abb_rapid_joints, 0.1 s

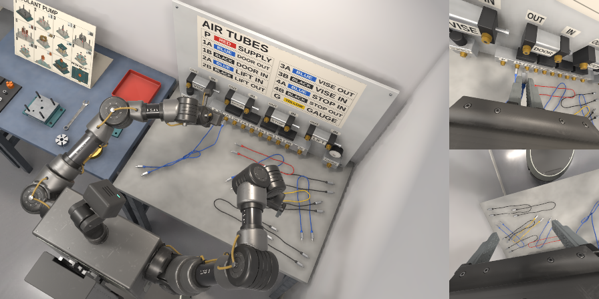R joints -6 147 24 111 -72 55 136, 386 -398 371, 0 0 -100, 0 100 0, 110. L joints 109 -9 -97 60 -70 -11 -19, 696 -74 221, 61 -13 -78, -2 -99 14, 11. Torso joints 655. Base. Camera -97 -449 1692, 41 17 -90, 47 -88 5
T_ROB_R: MoveAbsJ [-5.8,146.6,23.6,110.5,-72.4,55.2,135.6], vmax, fine, tool0;
T_ROB_R: g_MoveTo 110.0;
T_ROB_L: MoveAbsJ [109.0,-8.8,-97.0,60.0,-70.2,-11.2,-19.3], vmax, fine, tool0;
T_ROB_L: g_MoveTo 10.8;
Set_torso [654.8];
Set_base [0.0,0.0,0.0];

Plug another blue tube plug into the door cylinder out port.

T_ROB_R: MoveAbsJ [-5.9,146.5,23.7,110.6,-72.3,55.2,135.8], vmax, fine, tool0;
T_ROB_L: MoveAbsJ [107.2,-12.1,-97.6,49.2,-68.6,-10.5,-24.0], vmax, fine, tool0;
T_ROB_L: g_MoveTo 0.3;
